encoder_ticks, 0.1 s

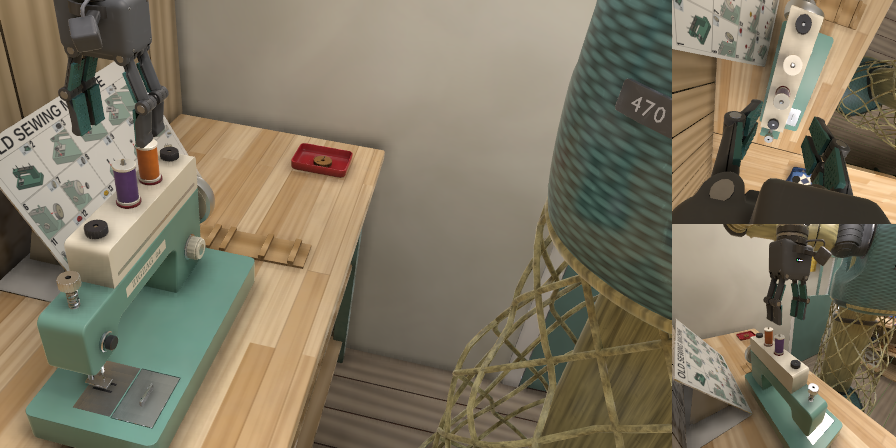R joints 111 79 63 127 89 82 -3, 551 -400 373, 1 0 -100, -77 64 0, 65. Torso joints 848. Base. Camera 634 264 694, -41 -70 -58, -89 45 9
3308,2941,2767,3493,3062,2984,2015,65,848,0,0,2048

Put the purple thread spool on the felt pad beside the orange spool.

3314,2892,2772,3496,3087,2981,2059,76,848,0,0,2048
